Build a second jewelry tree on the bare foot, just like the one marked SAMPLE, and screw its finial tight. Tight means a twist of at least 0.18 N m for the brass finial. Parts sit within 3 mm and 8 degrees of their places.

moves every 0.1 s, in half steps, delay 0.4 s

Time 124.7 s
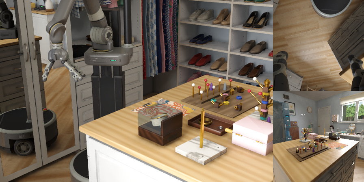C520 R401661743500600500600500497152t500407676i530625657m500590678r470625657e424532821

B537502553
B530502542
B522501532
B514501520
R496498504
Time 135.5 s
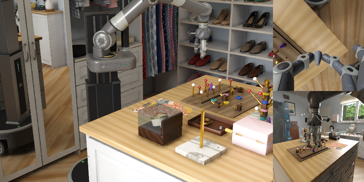C520 R605652857501600500503500600017t500477675i530594676m500518678r470594676e519553815

hold
hold
hold
B498500497
B493500487
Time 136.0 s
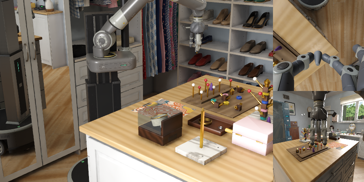C520 R600647865500600500503500600017t500477675i530594676m500518678r470594676e517551818

B485500475
R500500498 B477501465
B471501458
B466501451
B462501442
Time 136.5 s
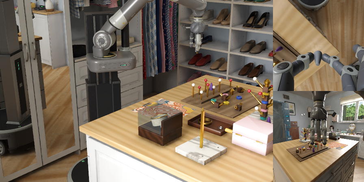C520 R600647861500600500507500600017t500477675i530594676m500518678r470594676e515551817

R498500498 B460501436
B460502433
R500498498 B460502432
B462501437
B466501443
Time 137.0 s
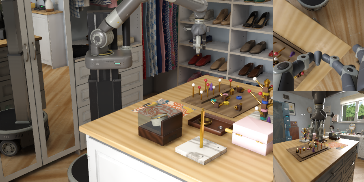C520 R598647843500600500530500595017t500477675i530594676m500518678r470594676e506551821

B471501449
R500500498 B477500460
R500500500 B484500473
B492499485
R500500502 B500499492
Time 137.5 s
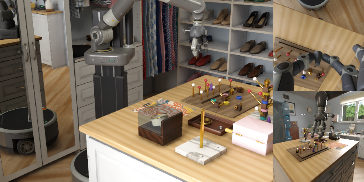C520 R592647826500600500553500585017t500477675i530594676m500518678r470594676e497551827

B510499488
B520499477
B529498466
R496500492 B538498456
B546497450
